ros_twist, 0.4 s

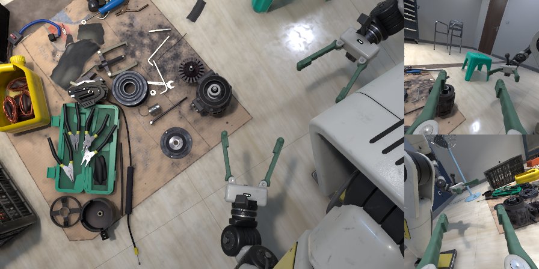R 347 62 265, -18 98 -7, 95 16 -28, 124. L 315 303 307, 77 -64 -7, -63 -77 4, 124. Camera 321 441 1191, 8 -4 -100, -53 -85 -1

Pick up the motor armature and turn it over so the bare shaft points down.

right_twist: {linear: {x: 0.000, y: 0.000, z: -0.001}, angular: {x: 0.00, y: 0.00, z: 0.00}}
right_gripper: {position: 0.124}
left_twist: {linear: {x: 0.025, y: 0.002, z: -0.001}, angular: {x: 0.07, y: 0.03, z: -0.04}}
left_gripper: {position: 0.120}
